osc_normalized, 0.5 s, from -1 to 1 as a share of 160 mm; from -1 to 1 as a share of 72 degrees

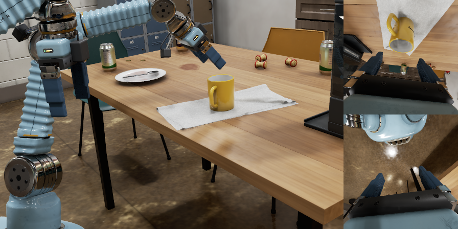R 312 13 207, 0 0 -100, 0 100 0, 94. L 517 520 156, 53 36 -77, -56 83 0, 94. Camera 680 -666 439, -23 91 -35, 97 21 -8

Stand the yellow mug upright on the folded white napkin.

[0.000, 0.000, 0.000, 0.000, 0.000, 0.000, -1.00, -0.027, -0.019, 0.105, 0.000, 0.000, 0.000, -1.00]
